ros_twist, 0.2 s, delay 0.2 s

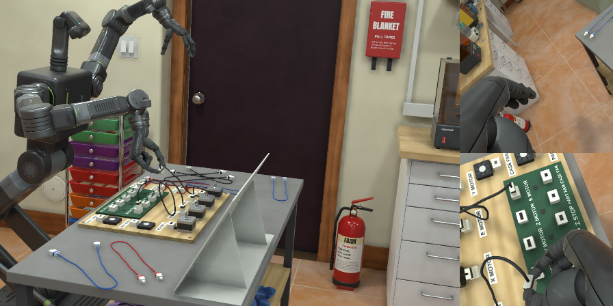R 569 -360 967, 71 13 -69, -44 -68 -59, 5, tips 14 33 123, 16 62 125, 6 45 63, -10 43 56, -22 42 50. L 405 267 1261, 0 0 -100, -100 0 0, 96, tips 15 12 123, 21 -106 124, 4 -106 125, -13 -107 122, -28 -104 102. Base. Camera 1199 -2096 1498, -22 94 -25, 97 24 5

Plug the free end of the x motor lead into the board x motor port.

right_twist: {linear: {x: -0.005, y: -0.009, z: -0.050}, angular: {x: -1.07, y: -0.20, z: 0.68}}
right_gripper: {position: 0.000}
right_thumb: {thumb_x: -0.001, thumb_y: 0.010, thumb_z: -0.005}
right_index: {index_x: -0.002, index_y: -0.007, index_z: 0.000}
right_middle: {middle_x: 0.000, middle_y: 0.000, middle_z: 0.000}
right_ring: {ring_x: 0.000, ring_y: 0.000, ring_z: 0.000}
right_little: {little_x: 0.000, little_y: 0.000, little_z: 0.000}
left_twist: {linear: {x: 0.000, y: 0.000, z: 0.000}, angular: {x: 0.00, y: 0.00, z: 0.00}}
left_gripper: {position: 0.096}
left_thumb: {thumb_x: 0.000, thumb_y: 0.000, thumb_z: 0.000}
left_index: {index_x: 0.000, index_y: 0.000, index_z: 0.000}
left_middle: {middle_x: 0.000, middle_y: 0.000, middle_z: 0.000}
left_ring: {ring_x: 0.000, ring_y: 0.000, ring_z: 0.000}
left_little: {little_x: 0.000, little_y: 0.000, little_z: 0.000}
cmd_vel: {linear: {x: 0.000, y: 0.000}, angular: {z: 0.00}}
